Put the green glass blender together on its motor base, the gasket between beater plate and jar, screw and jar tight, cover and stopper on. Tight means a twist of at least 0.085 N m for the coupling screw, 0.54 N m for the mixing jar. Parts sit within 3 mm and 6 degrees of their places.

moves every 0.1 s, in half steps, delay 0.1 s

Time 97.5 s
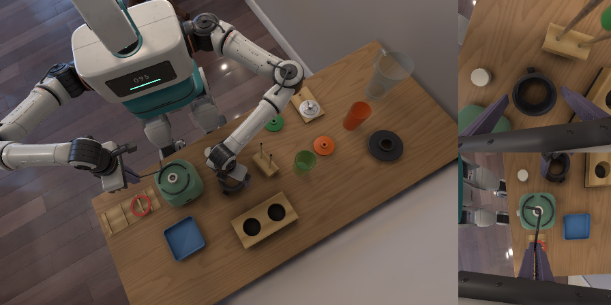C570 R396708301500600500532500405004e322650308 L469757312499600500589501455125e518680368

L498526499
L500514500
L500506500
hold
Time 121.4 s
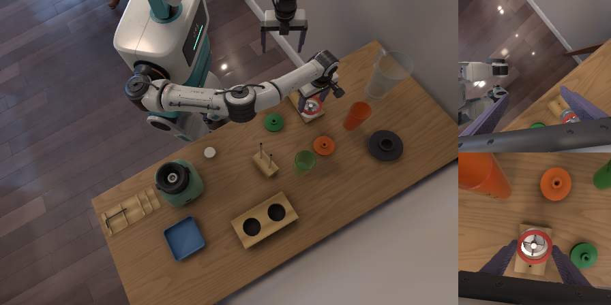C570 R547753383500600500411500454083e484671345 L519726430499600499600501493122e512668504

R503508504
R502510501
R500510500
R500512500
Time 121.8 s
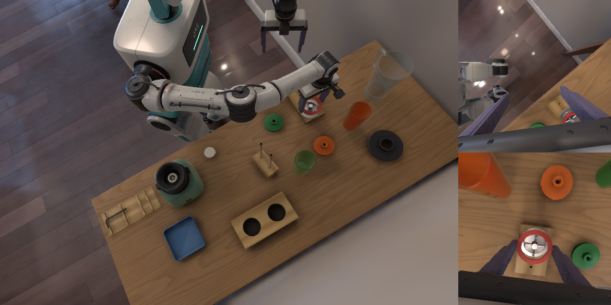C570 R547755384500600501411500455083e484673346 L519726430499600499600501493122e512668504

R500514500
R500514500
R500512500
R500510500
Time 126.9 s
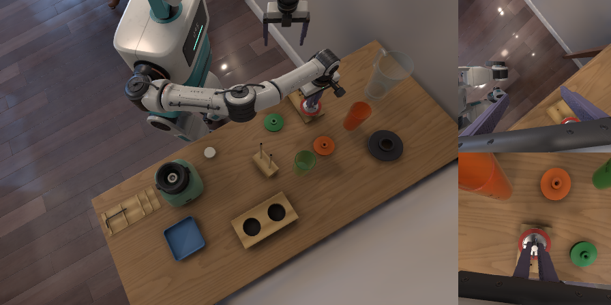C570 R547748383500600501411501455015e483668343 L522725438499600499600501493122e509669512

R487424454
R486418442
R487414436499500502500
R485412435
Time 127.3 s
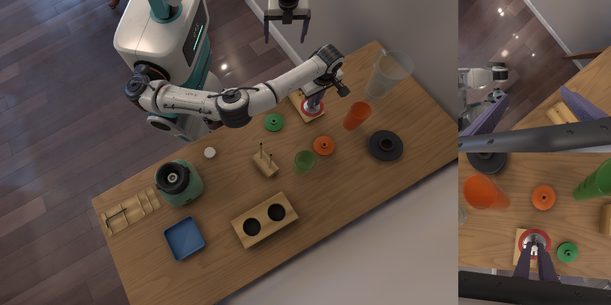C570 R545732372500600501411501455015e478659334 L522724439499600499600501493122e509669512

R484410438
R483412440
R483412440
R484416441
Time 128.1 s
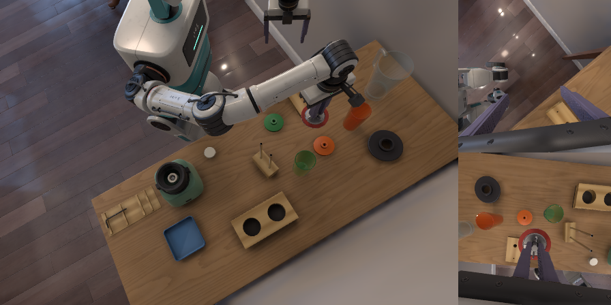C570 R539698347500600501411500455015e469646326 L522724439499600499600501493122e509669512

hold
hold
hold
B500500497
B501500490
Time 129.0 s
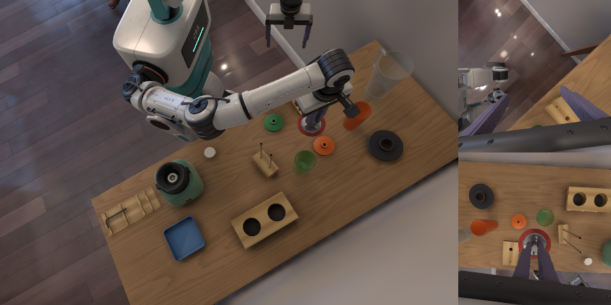C570 R533697337500600500408500462015e460646320 L525725430499600499599501485122e518669502

R499498497 B506499440
B507499434
B508500429
B508500426
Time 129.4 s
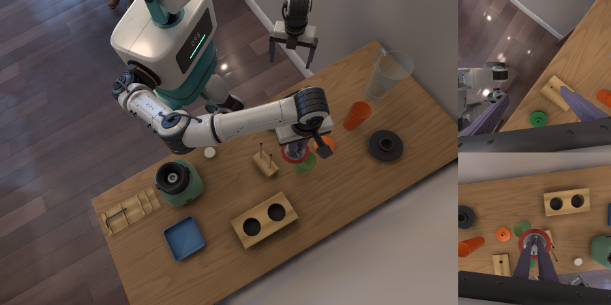C570 R516696313500600500402500480015e441646312 L526725407499600500594501466122e535669477

L500500500 B508499424
B509499424
B509500425
B508500429
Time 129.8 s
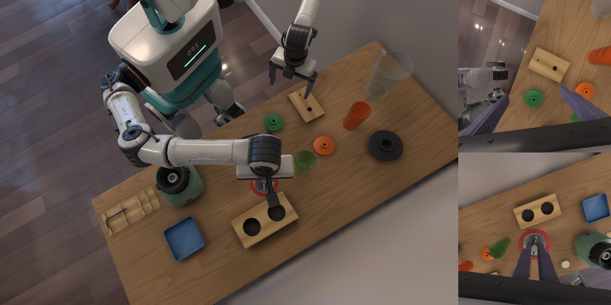C570 R491696290500600501400500504015e417646306 L522725379499600500583501445122e547669445

R499498502 B507499435
B506499441
B505500449
B504500458
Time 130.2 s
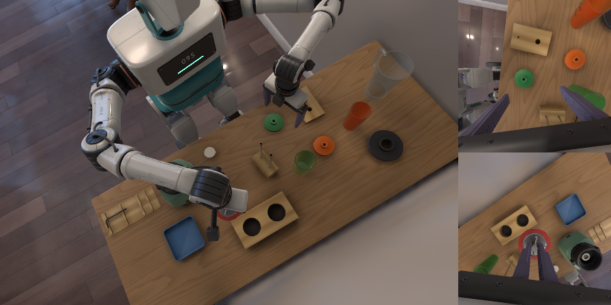C570 R466696276500600501403500523015e398646306 L514725357499600500571501430122e552669419

R504498502 B504500468
B503500479
R502500501 L502500501 B501500490
L503500504
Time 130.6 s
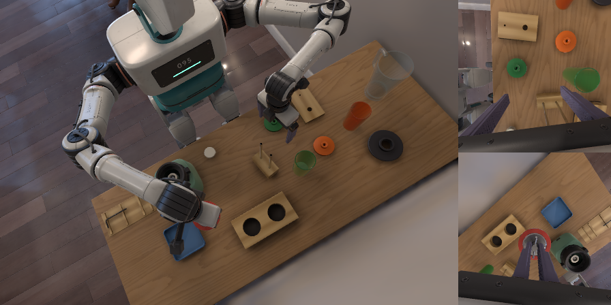C570 R455696271500600501405500532015e391646307 L509725348499600500565501424122e552669408

R501498503
hold
hold
hold
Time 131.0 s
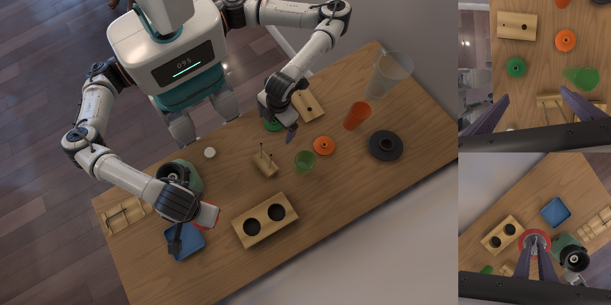C570 R455696272500600500405500532015e391646308 L510725348499600500565501424122e552669409

hold
R491504509500498500500
R481510520500496500500
R463514533500492500500
R448520550500490500500
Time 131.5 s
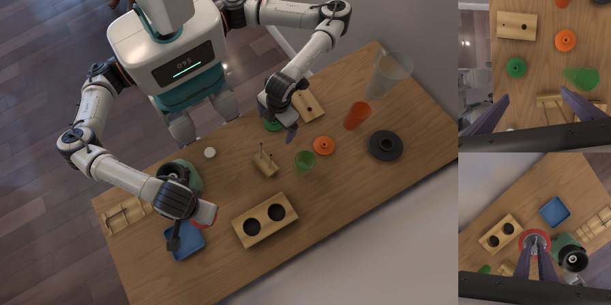C570 R452698275500600500404500530015e383646306 L510725348499600500565501424122e552669409

R438526563503488499500
R431528571503486499500
R427530571502486501500
R426530568502486501500
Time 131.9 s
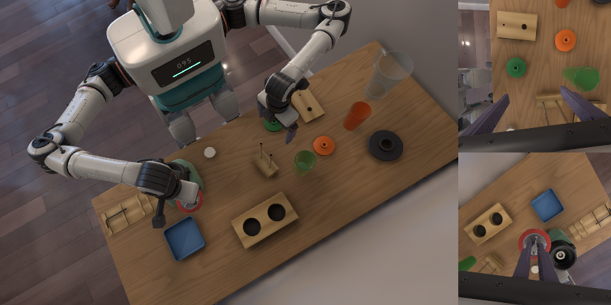C570 R437704289501600499402501520015e362648306 L510725348499600500565501424122e552669409

R427530567502486501500
R431530564502486501500e429516518
R444526555504488502500
R457524541504490502500
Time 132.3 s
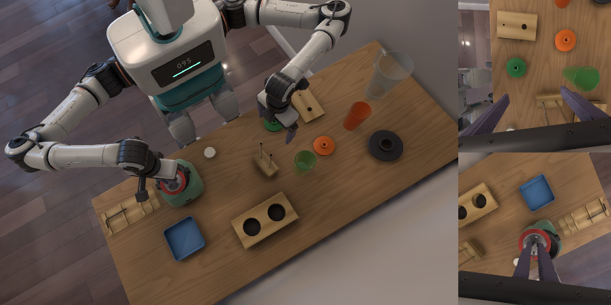C570 R422711303501600499400501509015e345653309 L510725348499600500565501424122e552669409

R475524523
R490522511
R498518504
R500516500
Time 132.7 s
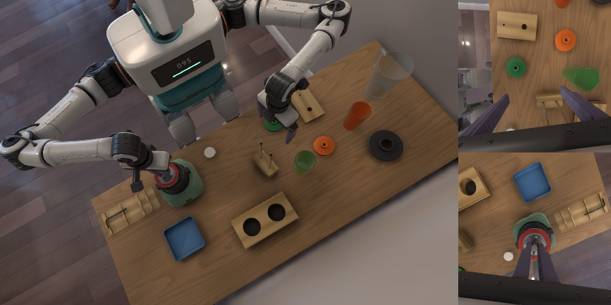C570 R417716308500600501400500506015e342655310 L510725348499600500565501424122e552669409

R502512501
R502506501
hold
hold
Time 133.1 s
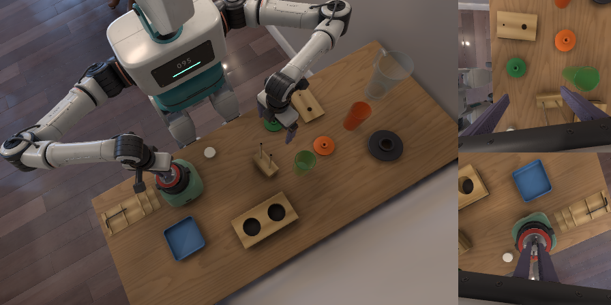C570 R417718308500600501400500506015e342656309 L510725348499600500565501424122e552669409

R500500500
R502502501497498501500
R502504501
R502506501
R500508500
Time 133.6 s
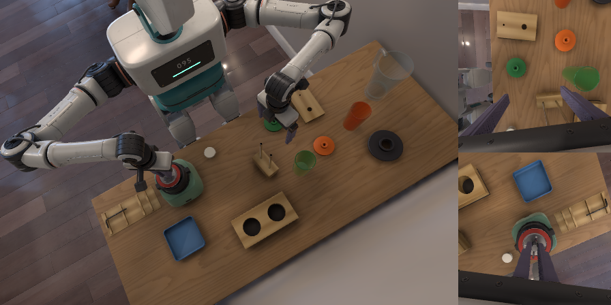C570 R417719308500600499400500505015e343656309 L510725348499600500565501424122e552669409

R499510502
R498510504
R499510502
R499510502
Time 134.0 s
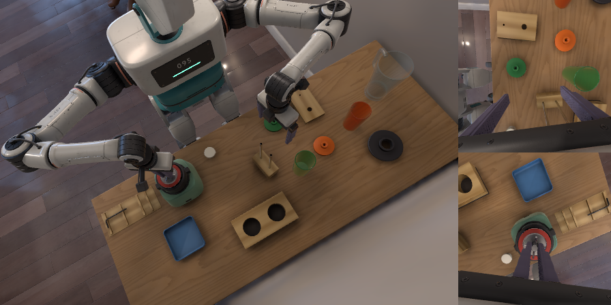C570 R417721308500600499400500505015e342657309 L510725348499600500565501424122e552669409

R500510500
R500510500
R500510500
R502508501
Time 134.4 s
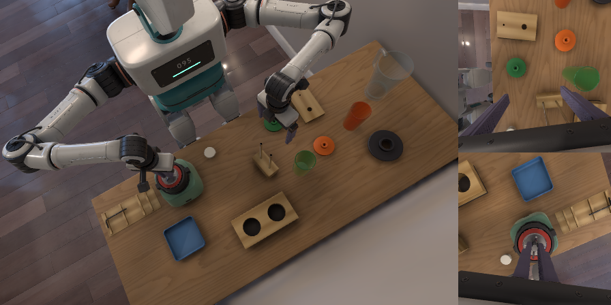C570 R417724308500600499400500505015e342658309 L510725348499600500565501424122e552669409

R502508501
R500510500
R500510500
R500510500
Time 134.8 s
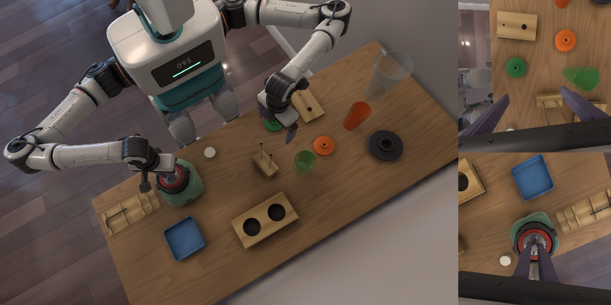C570 R417726308500600500400500505015e342659308 L510725348499600500565501424122e552669409

R500510500
R500510500
R500500500
hold
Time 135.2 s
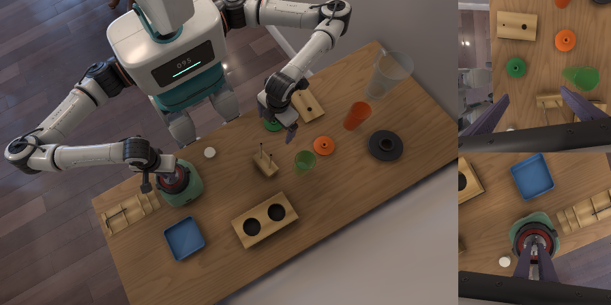C570 R417727308500600499400500505015e342659308 L510725348499600500565501424122e552669409

hold
hold
hold
hold
R500500500500500500517
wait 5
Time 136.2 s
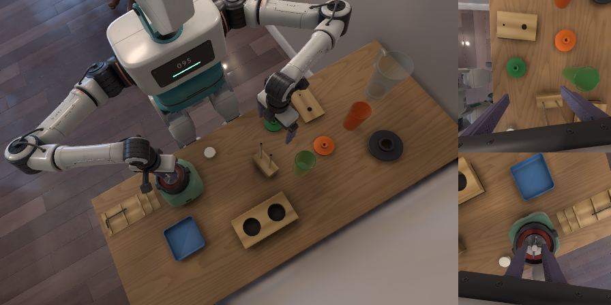C570 R417727308500600499400500505032e342659308 L510725348499600500565501424122e552669409

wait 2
R499494502 L513498506500492500506
R497488501 L528496511500480500500
R498478499 L551490523500464500500
R501468498 L573486534500452500500
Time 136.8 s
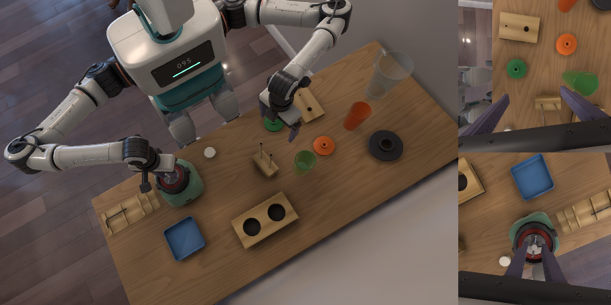C570 R417726308500600499400500505032e342659309 L514724350499600500572501431125e554669415

R502464501 L590486544500442500500
R501464503502500501500 L598486550500434500500
R502470501 L600484551500432500500
R500480500 L596484550501434498500
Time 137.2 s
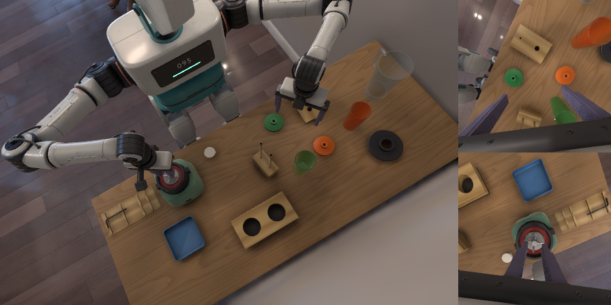C570 R417718309500600500400500505032e343656309 L534721360498600499596501472128e557670433

L595482547501434498500
R500498500 L595480547501434498500
L595480547503434499500e497498543
L594480544501434498500e496496536
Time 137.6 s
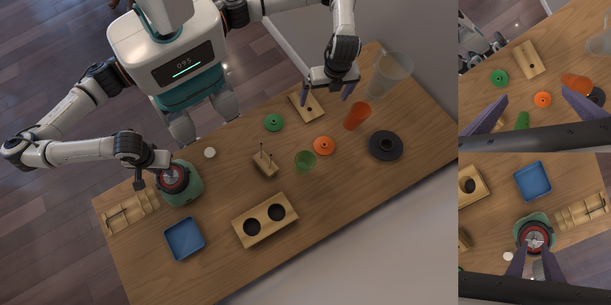C570 R417716309500600500400500505032e343656309 L555716372499600499597501523128e557671444

L591486541501434498500e496500531
L591490542500434500500
L594490544501434498500
L599488544501434498500
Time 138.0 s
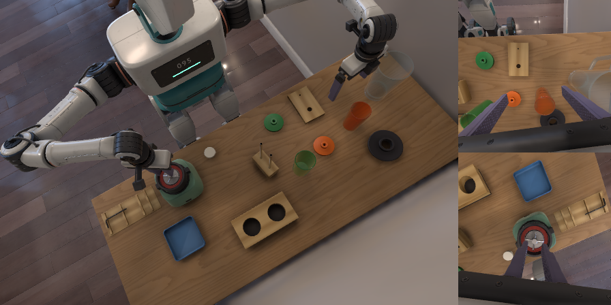C570 R417716308500600500400500505032e343656309 L576713382499600499573502568128e556671450

L599482544501434498500
L596478545501434498500
L594482544501436498500
L593488542502438496500
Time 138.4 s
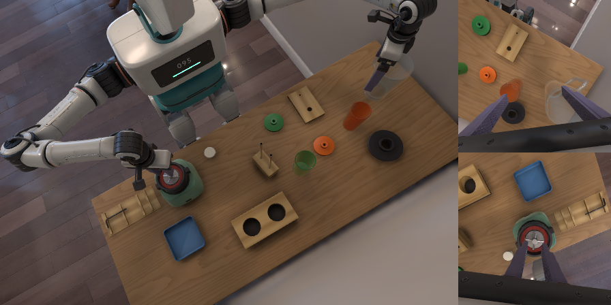C570 R417716309500600500400500505032e343656309 L597709392499600499529502596128e556670447

L581494535502446496500
L562498528502458496500
L539504517502474496500
L521510506501488498500
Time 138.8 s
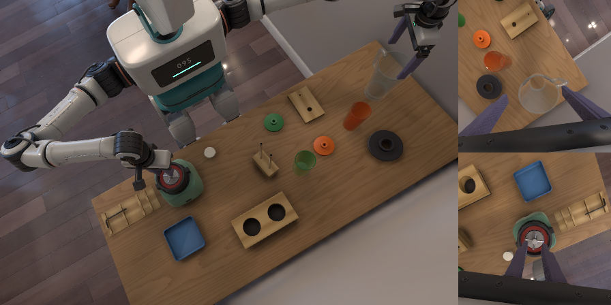C570 R417716309500600500400500505032e343656309 L613709400500600499491501600128e556667441

L511514501501496498500
L503514499
L501510498
L500506500
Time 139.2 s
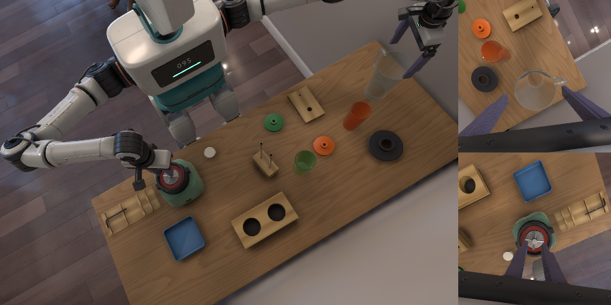C570 R417716309500600500400500505032e343656309 L614711401500600500488500599128e557668441

hold
hold
hold
L500500500500490500500
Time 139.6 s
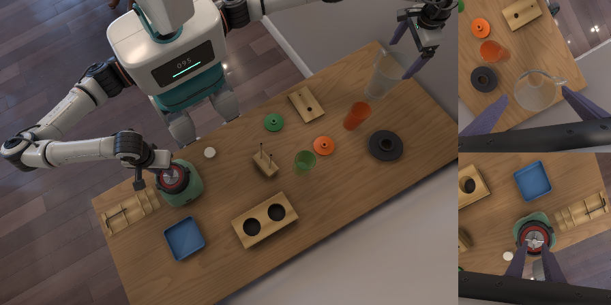C570 R417716309500600500400500505032e343656309 L614712401501600500488501599128e557669441

L502500501500478500500
L501500503500460500500
L501500503500442500500e497496505
L501500503500428500500
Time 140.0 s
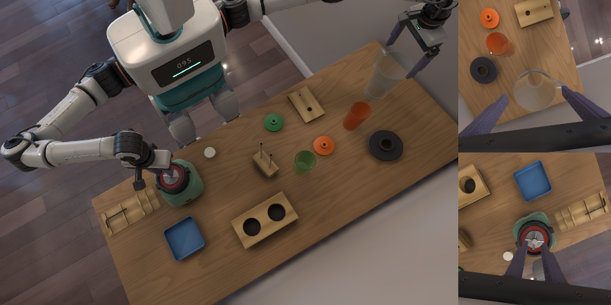C570 R417716309500600500400500505032e343656309 L615712401501600500459500591128e557668442

L501498503500422500500
L501500503500420500500
L501500503500420500500
L501500503500426500500
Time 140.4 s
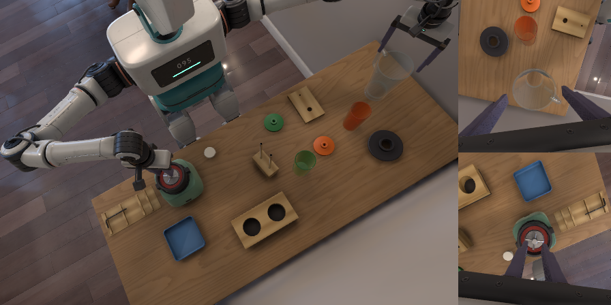C570 R417716309500600500400500505032e343656309 L615712402501600500414501551128e557668442

L499500502500436500500
L500500500500454500500
L500500500500470500500
L500500500500486500500
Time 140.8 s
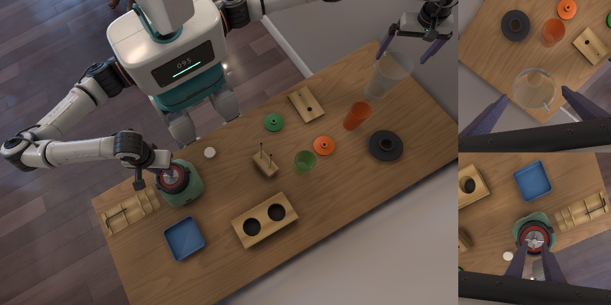C570 R417716309500600500400500505032e343656309 L615712402501600500401501515128e557669442

hold
hold
L500504500500498500500
L498508499500494500500
L499516497500492500500
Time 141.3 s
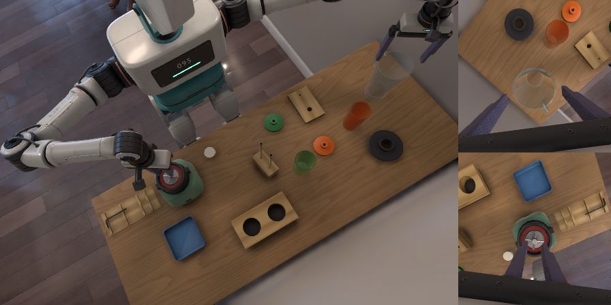C570 R417716309500600500400500505032e343656309 L615712402501600500401501512128e557669443

L499524497500490500500
L501532498500490500500
L500536500500494500500
L500534500
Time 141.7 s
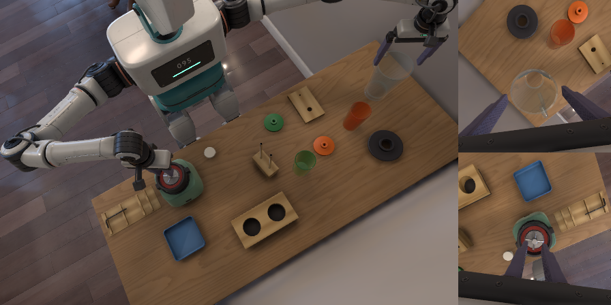C570 R417716309500600500400500505032e343656309 L615718401501600501400501505128e557672444

L500530500
L500520500
L500510500
hold
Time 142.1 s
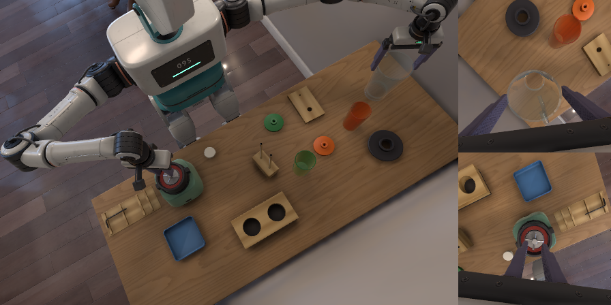C570 R417716309500600500400500505032e343656309 L615724401501600501400501505128e557673446

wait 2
L500500500500500500460
L500500500500500500460
L500500500500500500460
L500500500500500500460
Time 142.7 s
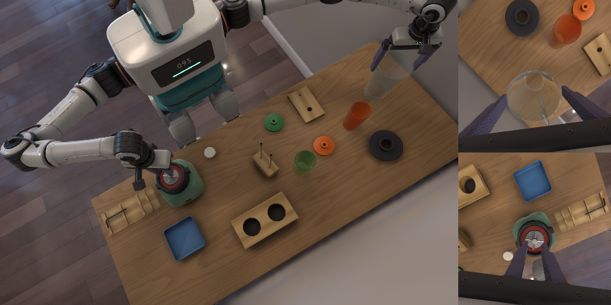C570 R417716309500600500400500505032e343656309 L615724401501600501400501505118e557673446

L500500500500500500490
L500500500500500500490
L500500500500500500490
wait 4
R500496500 L498496499e498492504
R500486500e497484501 L498486499e498480504
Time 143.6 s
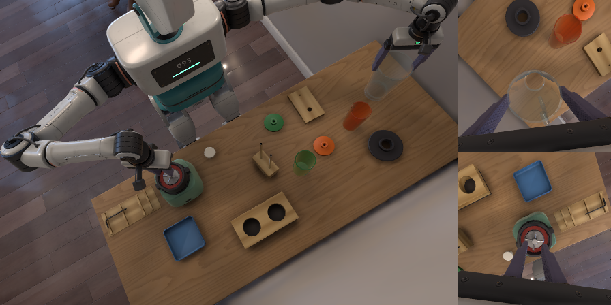C570 R417716309500600500400500505032e343655309 L615724401501600501400501505118e557673446

R500472500e497468501 L500470500e500470500
R497458501e497458501 L498450499e501458498
R497450501e499454502 L496432498e500450496
R498452499e499458502 L498436499e500452496
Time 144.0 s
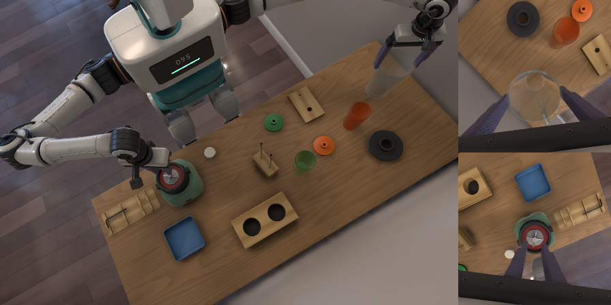C570 R417708309500600500400500505032e343647310 L615717401501600501400501505118e557664446

R498460499e500462500 L500450500e499458497
R500462500e498464499 L500456500e501462498
R500460500e498462499 L498452499e501460498
R498460499e497460501 L497450501e501458498
